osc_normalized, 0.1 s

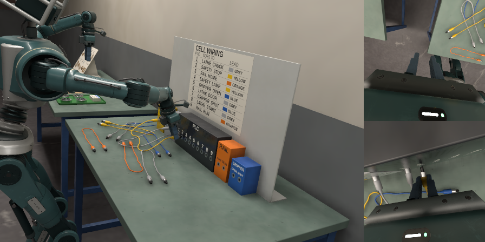R 600 -177 60, 36 -1 -93, -1 -100 1, 14. L 328 360 314, 0 0 -100, 0 -100 0, 28. Base. Camera -97 -1420 572, 48 83 -29, 88 -47 11

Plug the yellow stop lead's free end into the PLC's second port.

[0.020, 0.001, 0.003, 0.000, 0.000, 0.000, 1.00, 0.000, 0.000, 0.000, 0.000, 0.000, 0.000, 0.49, 0.000, 0.000, 0.000]
